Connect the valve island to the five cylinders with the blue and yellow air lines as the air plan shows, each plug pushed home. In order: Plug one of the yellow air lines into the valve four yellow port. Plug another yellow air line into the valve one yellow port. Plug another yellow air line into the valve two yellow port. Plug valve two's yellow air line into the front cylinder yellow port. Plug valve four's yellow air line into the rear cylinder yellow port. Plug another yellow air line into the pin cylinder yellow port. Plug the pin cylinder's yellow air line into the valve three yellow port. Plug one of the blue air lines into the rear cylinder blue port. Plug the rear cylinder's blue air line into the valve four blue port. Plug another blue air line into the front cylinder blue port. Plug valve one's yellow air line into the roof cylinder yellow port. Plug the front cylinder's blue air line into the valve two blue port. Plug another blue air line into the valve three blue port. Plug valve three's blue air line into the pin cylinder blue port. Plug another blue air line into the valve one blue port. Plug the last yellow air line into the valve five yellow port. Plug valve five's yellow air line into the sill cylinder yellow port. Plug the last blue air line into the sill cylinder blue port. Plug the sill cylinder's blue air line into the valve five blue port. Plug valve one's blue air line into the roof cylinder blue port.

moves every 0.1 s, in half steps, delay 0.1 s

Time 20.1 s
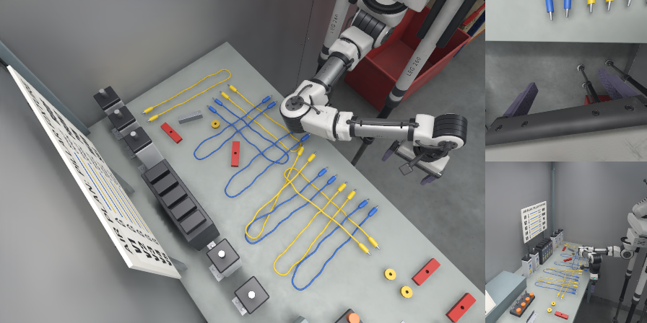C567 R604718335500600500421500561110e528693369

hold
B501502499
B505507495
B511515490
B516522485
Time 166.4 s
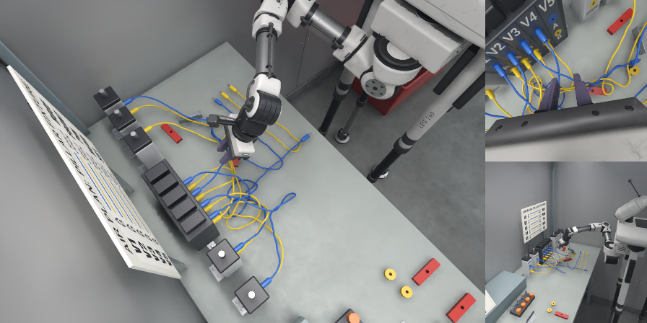C567 R473703343451587490482501598026e514652437

R493526632502550500500e551500563
R495526630502550500500e553500559
R495524630500548500500e557502557
R495524630500548500500e555506553
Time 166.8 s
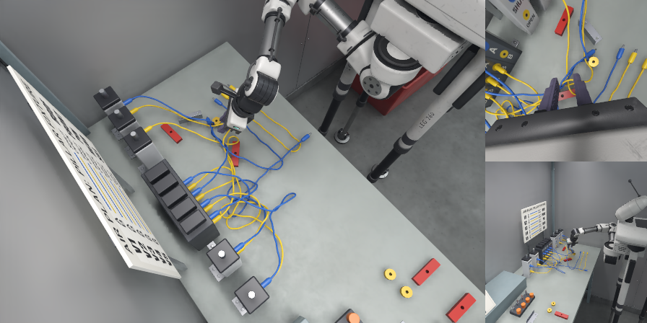C567 R471709371451586508517500599026e525652451

R495524630500550500500e554508547
R497526628502550498500e552508543
R497528628502548498500e550510539
R498540618500544500500e544516534
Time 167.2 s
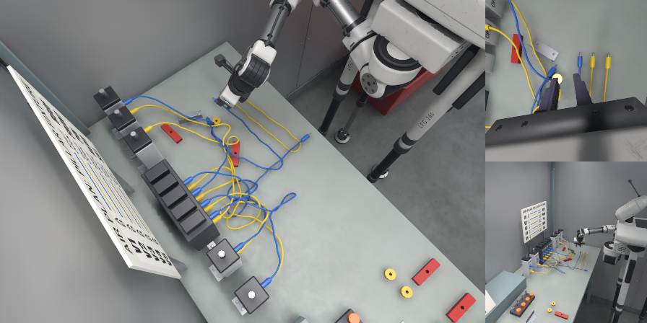C567 R470714398457587525550500586026e537654462

R499552600500536500500e533524528
R501556562502524500500e513528517
R501550528e500522506
R500532506
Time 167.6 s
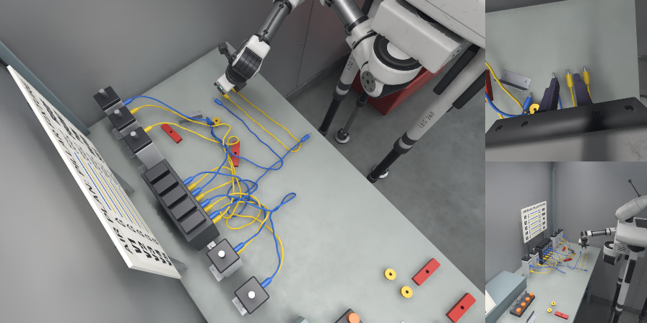C567 R470724416464587534569500573026e544658468

R500512500500500500500
hold
hold
R502514498500502500503
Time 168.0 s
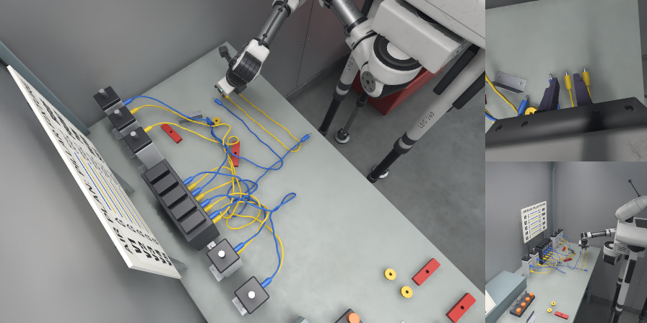C567 R470727416464587535569500573026e543660468

R502530496
R502540496500502500500
R502538496
R502534498500500500495e492512498
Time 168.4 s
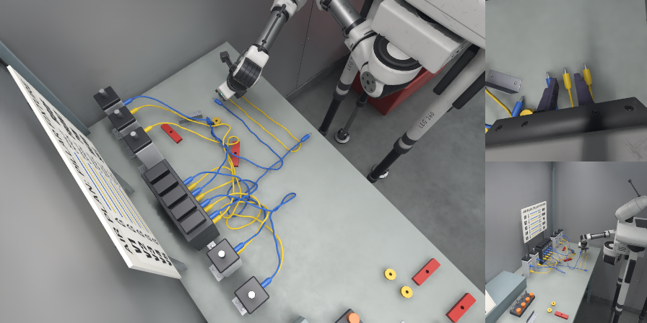C567 R470733415464587535570500572029e542663468

R500528500500500500471
R500516500
hold
hold
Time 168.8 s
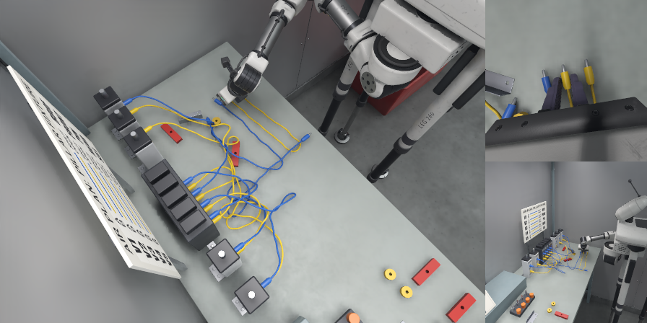C567 R470738415464587535570500572013e540666468

R500500500
hold
R500496500
R500474500500498500500
R498444498500494500500
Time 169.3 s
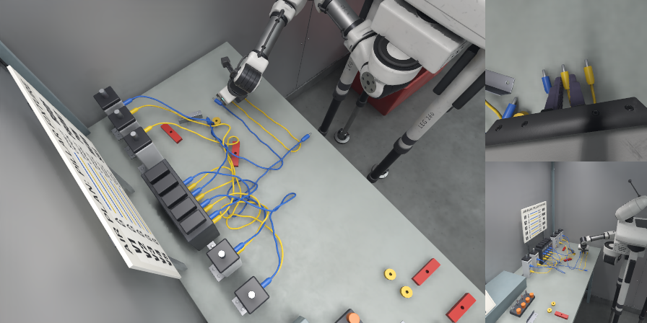C567 R470737415464587535570500572012e540666468

R495410486500480500500e526454505
R496388470500464500500e532442502
R505380444500454500500e528444497
R516384423500450500500e516454493
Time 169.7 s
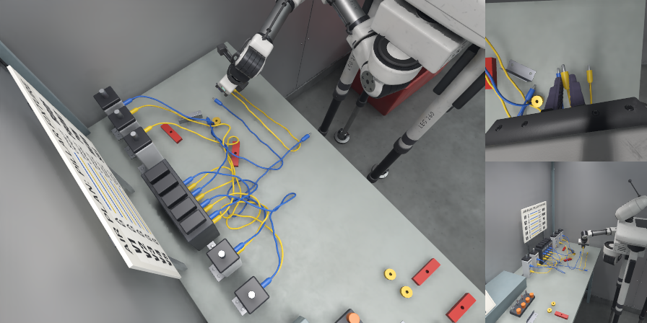C567 R470718411458587528556500583012e545657468

R523390407500448500500e499476490
R521396401500446500500e477504489
R508414388500438500500
R489436375500430500500
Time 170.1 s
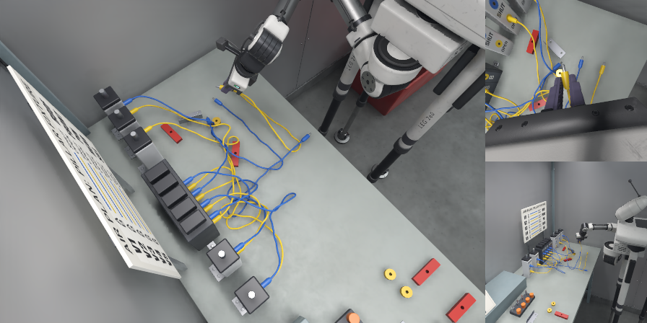C567 R474695391451586510520500598012e545652466

R463484370500428500500e424522458
R443528375498430500500e418542454
R440566387498434500500e422562456
R449584401498440500500e434568460
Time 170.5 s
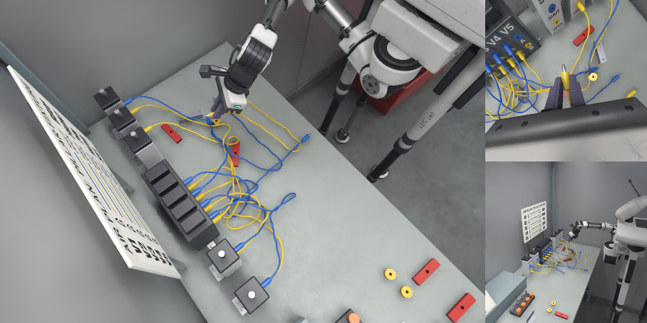C567 R466694365453587485470500595012e531656458

R462598416498452500500
R472602430500462502500
R469594440500476502500
R463580450500486500500e464544462
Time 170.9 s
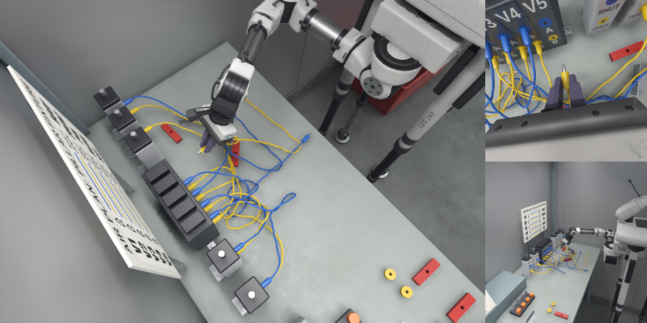C567 R459713348460587471441500580012e518670450

R464560462e472526466
R467544474
R481524487
hold
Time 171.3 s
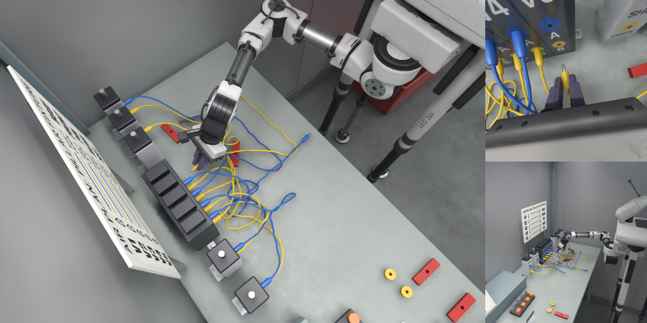C567 R452725341461587469437500578012e512677442

R500500500
R500500500
R498500498
R487500487
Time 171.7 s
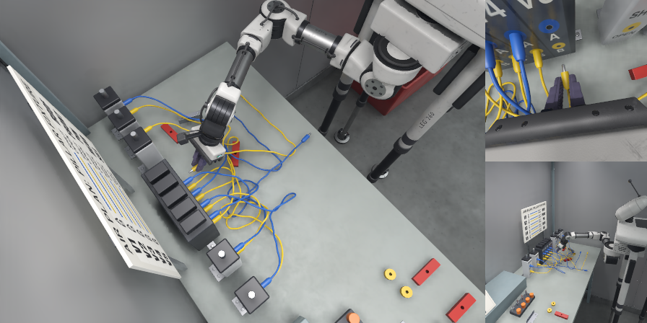C567 R452725340461587469438500578012e511678441

R475500479
R467500474
R469500476
R473500479e485494473
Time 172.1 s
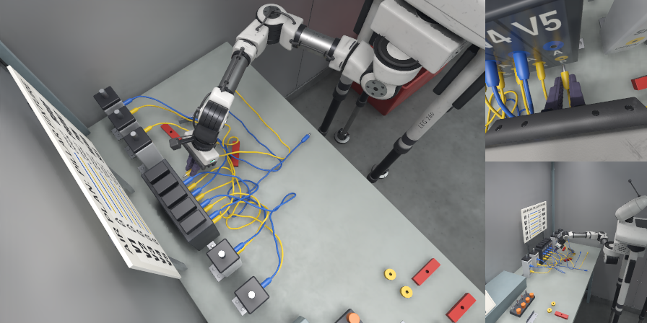C567 R446725336461587469438500578012e509678437

R477500481
R477500483
R477500485
R481500487
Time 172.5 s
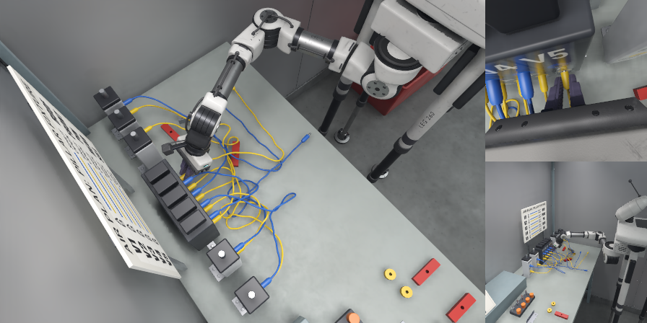C567 R443725333462587470438500578012e506677432

R486500491
R492500496
R498500500
R500500502
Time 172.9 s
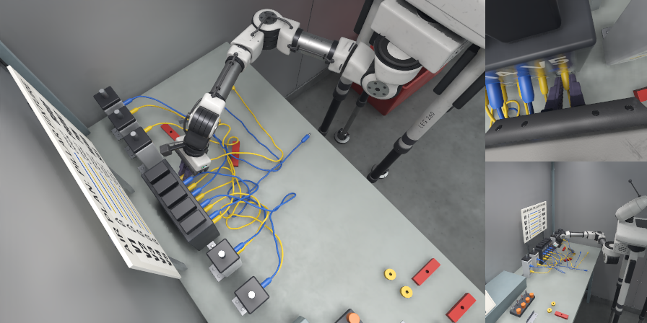C567 R442725333462588470438500578012e505678431

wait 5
R500500502
hold
hold
R500500502500500500515
R500500502500500500513
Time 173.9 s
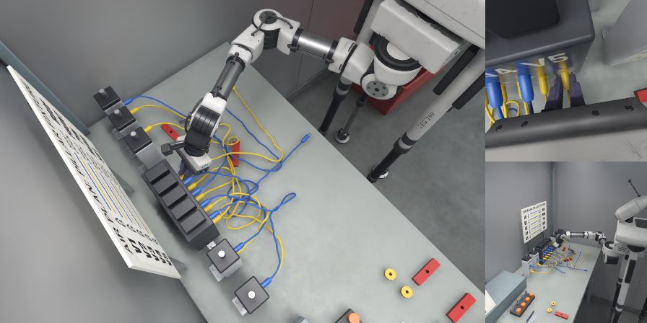C567 R442725333461587469437500578012e506678432

hold
hold
R500500500
hold
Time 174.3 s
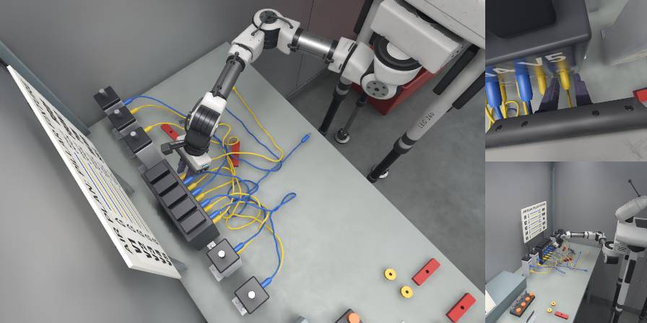C567 R442725333461587469438500578025e506678432

R506488504
R515466513
R528446532500504500500e520468533
R541436552500514500500e530456544
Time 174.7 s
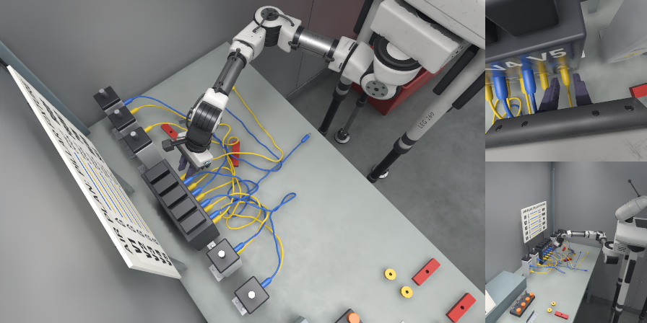C567 R444721335461587469438500578025e507677433

R546446577500528500500e543460560
R545472601500544500500e553466567
R542494618500556498500
R543506628500562498500
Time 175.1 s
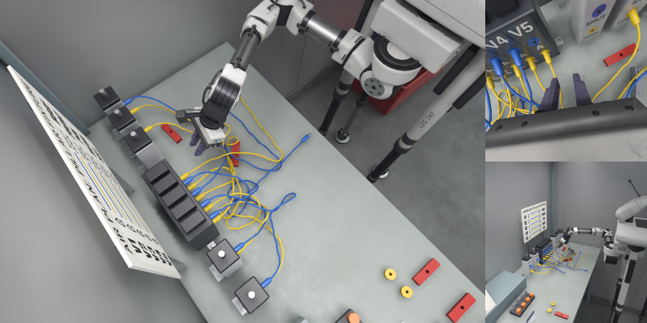C567 R453712352454586479458500591025e515669445

R543510630500566500500e565486564
R543510632500568500500e567482558
R543510632500568500500e567482552
R545510633500566498500e568488548
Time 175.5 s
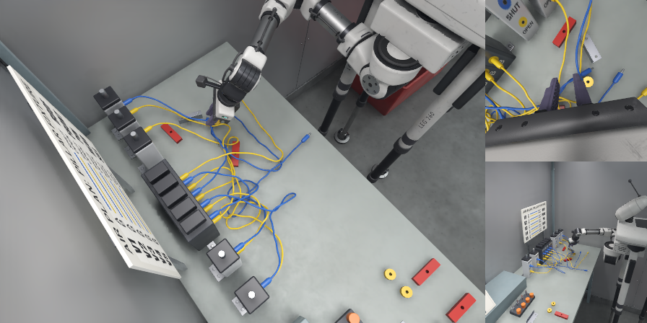C567 R462713380450586501503501600025e529666459

R547510633502566498500e566494544
R549510635502566498500e570494542
R549520629500564500500e568496534
R544536616500560500500
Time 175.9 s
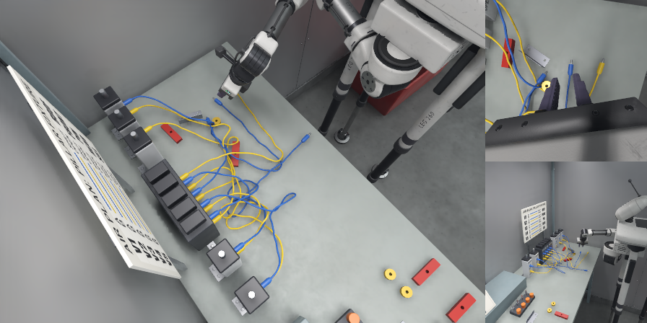C567 R471715407456587524548500588025e543664469

R533550586502546498500
R520556547502526498500
R509546519500510500500
R502524506500504500500
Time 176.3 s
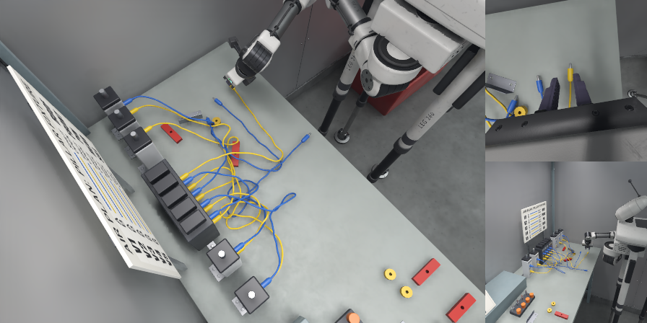C567 R477725422464587535570500572025e552668474

hold
hold
hold
hold
R498512508500510500500
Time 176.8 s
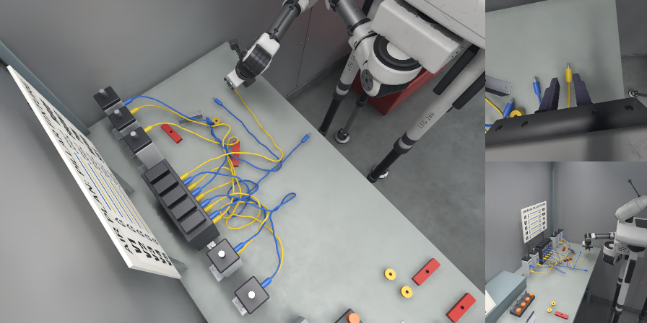C567 R477727423465587535571500571025e552669474

R493526514500522500500e480508493
R493538514500524500500e478514493
R493542512500520500500e480518493
R498540506
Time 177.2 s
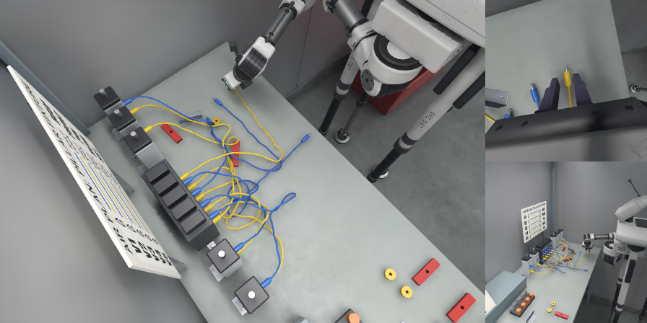C567 R476731425469587539578500562025e549671473

R500530504500504500475
R500518500
hold
R500500500
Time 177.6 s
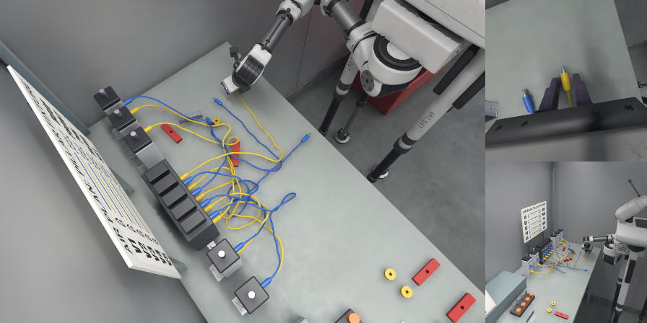C567 R476738426471587541582500558025e548675473

hold
hold
R500496500
R500474498
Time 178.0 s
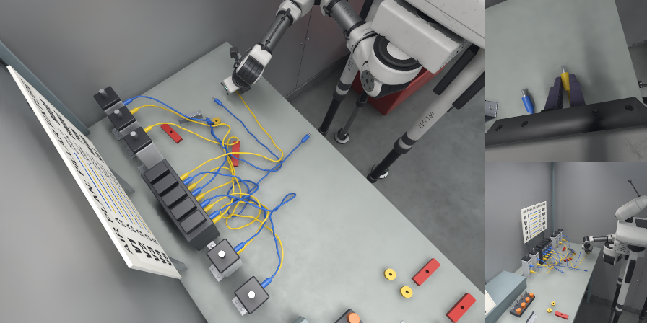C567 R476738426471587541581500558012e548675473

R500444492500496500500
R499408478500486500500e506448496
R498384460500474500500e503436490
R495376438500464500500e495440486
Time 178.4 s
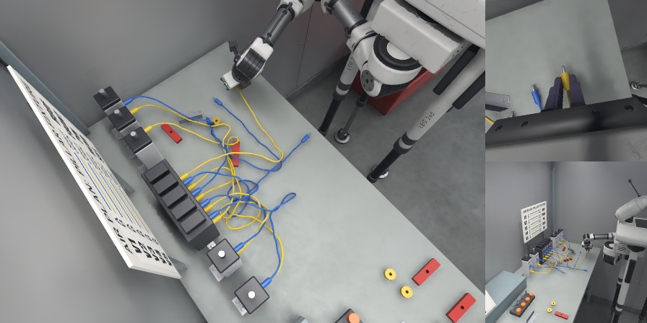C567 R476727424469587539579500562012e549669473

R492380421500454500500e487448481
R489388405500444500500e477458477
R484398393500436500500e467466472
R470418384500426500500e456484470
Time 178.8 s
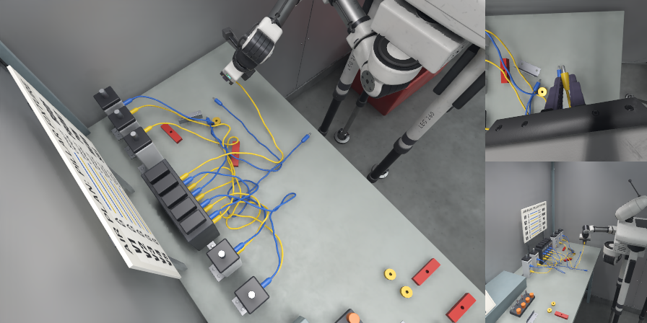C567 R475702408458587528555500583012e546658469

R450440381500416500500e444506467
R428476386500410500500e437534471
R413512397498406500500e434558468
R402550415498410500500e437576471
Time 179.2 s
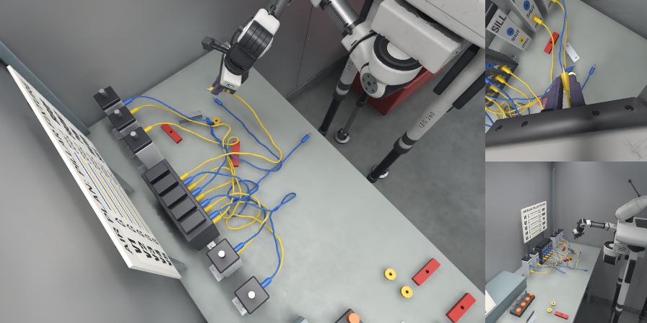C567 R466689384450587501500499600012e535658462

R401580435498420502500e443590471
R412604465500438502500e459588476
R425616488500456502500e473586483
R438608493500476502500e479568483
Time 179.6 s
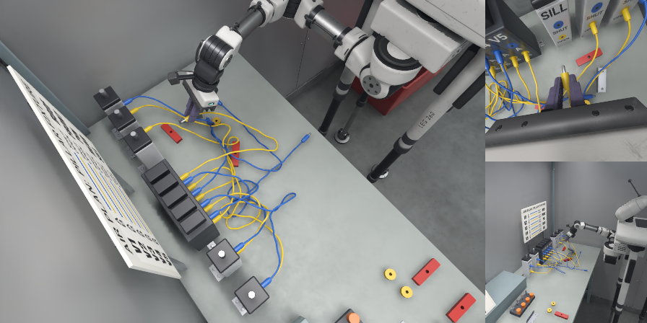C567 R446703369458587473446500584012e523674456

R451592485e479548477
R459572480e475534473
R467548480e479522475
R481528489e487516483
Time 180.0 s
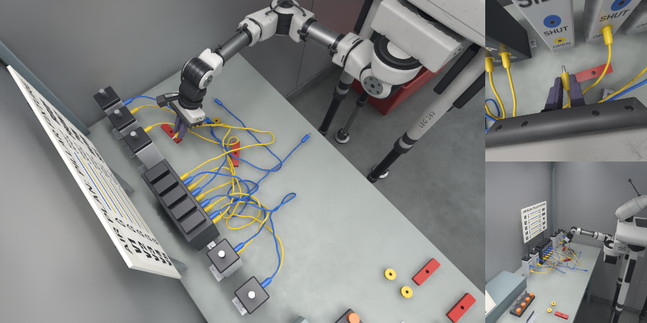C567 R435722366461587468437500578012e519685451

R492506496e496502494
hold
hold
hold
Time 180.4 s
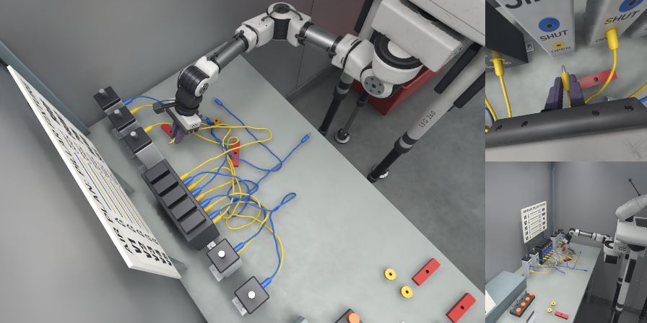C567 R433725364461587469437500578012e517687449

hold
R485498489
R469498476
R466500470
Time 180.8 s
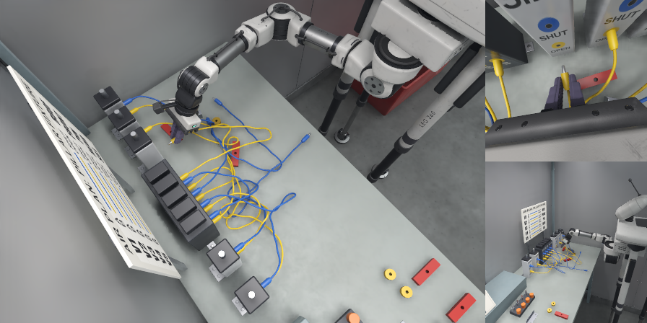C567 R432725364461587469438500578012e516687448

R469500474500502500500
R473498479
R477500481
R479500483e485494477
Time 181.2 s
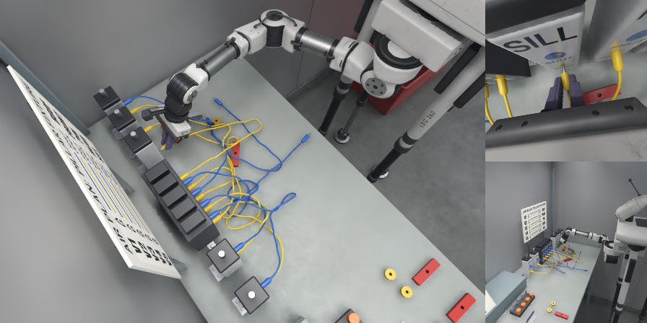C567 R425725358461587469438500579012e510686439

R477500485e489494481
R481500487e491496485
R488500493e498502496
R494498498e502500504
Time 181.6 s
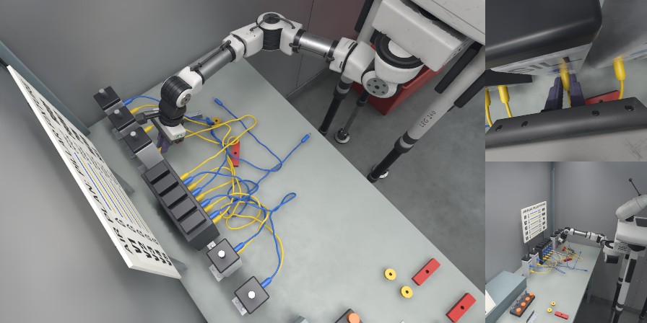C567 R423725356463588470438500578012e509685437

R498498502
R500498502
hold
hold
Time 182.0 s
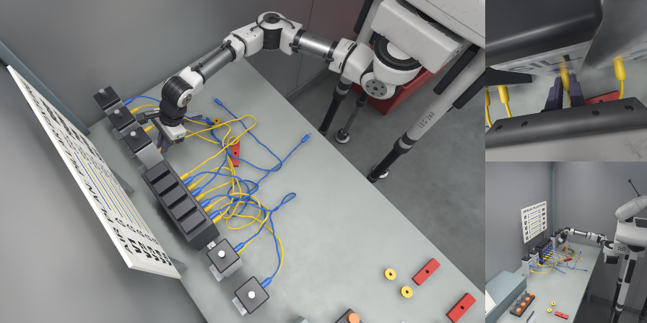C567 R423725356462587470438500578012e509685438

R500498502498500502515
R500498502498500502513
hold
hold
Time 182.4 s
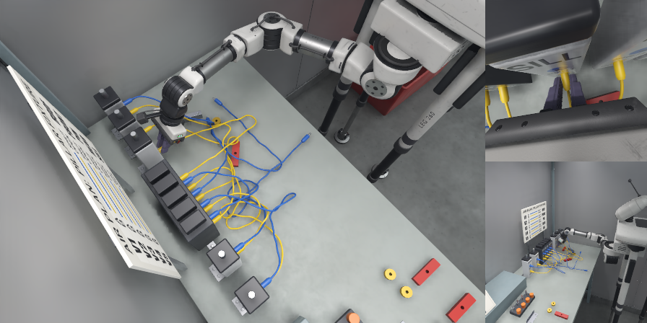C567 R423725357461587469438500578022e509686438

R502496500
R510480507
R521456517502502500500
R534438530502514498500
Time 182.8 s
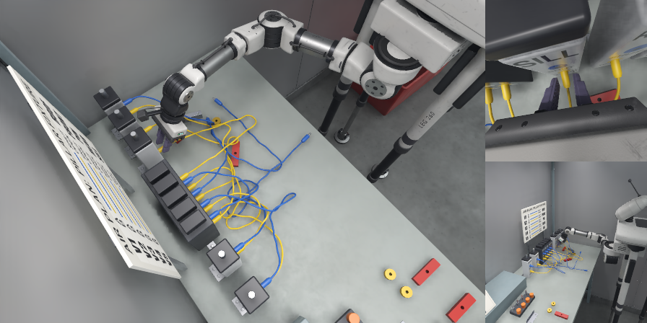C567 R424722358461586469438500579025e510685439

R544432540502528494500e520448531
R548450547505550488500e519444523
R545474548507568486503e511444511
R544496544505578482500
